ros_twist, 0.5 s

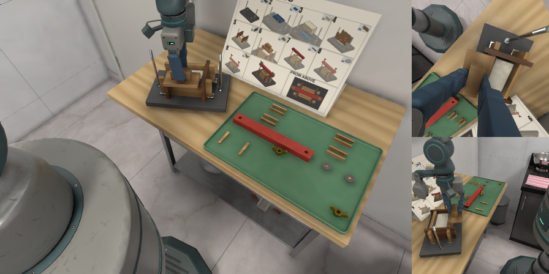R 552 50 945, 0 0 -100, 95 30 0, 25. Camera 47 -293 1412, 53 29 -80, 43 -90 -5

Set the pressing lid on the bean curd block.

twist: {linear: {x: 0.106, y: 0.032, z: -0.014}, angular: {x: 0.00, y: 0.00, z: -0.04}}
gripper: {position: 0.000}
